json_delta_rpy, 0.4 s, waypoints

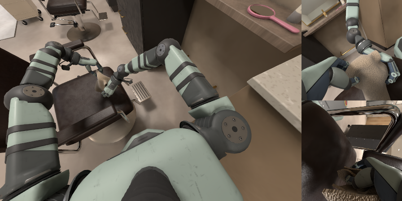R 531 89 58, 45 51 -73, -75 66 0, 4, tips 14 36 102, 18 51 105, 3 52 104, -11 48 102. L 605 84 155, -28 -5 -96, -10 99 -2, 9, tips 13 -29 104, 18 -51 106, 4 -50 105, -11 -47 103. Camera 111 -26 631, 39 -19 -90, -43 -90 0

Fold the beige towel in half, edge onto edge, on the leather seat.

{"right": {"position": {"x": -2.9, "y": -3.6, "z": 7.2}, "rotation": {"roll": -2.4, "pitch": 2.8, "yaw": -3.6}, "grip": 0.00, "thumb": {"thumb_x": 0.2, "thumb_y": 9.0, "thumb_z": -4.0}, "index": {"index_x": 0.0, "index_y": -10.1, "index_z": -3.0}, "middle": {"middle_x": 0.8, "middle_y": -3.0, "middle_z": -1.1}, "ring": {"ring_x": 0.0, "ring_y": -0.9, "ring_z": -0.1}}, "left": {"position": {"x": 0.6, "y": -10.3, "z": 0.0}, "rotation": {"roll": 0.5, "pitch": -1.3, "yaw": 0.0}, "grip": 0.01, "thumb": {"thumb_x": 1.6, "thumb_y": -20.2, "thumb_z": -8.1}, "index": {"index_x": -1.3, "index_y": 12.9, "index_z": -4.7}, "middle": {"middle_x": 0.1, "middle_y": 4.5, "middle_z": -1.8}, "ring": {"ring_x": 0.3, "ring_y": 2.1, "ring_z": -0.7}}}
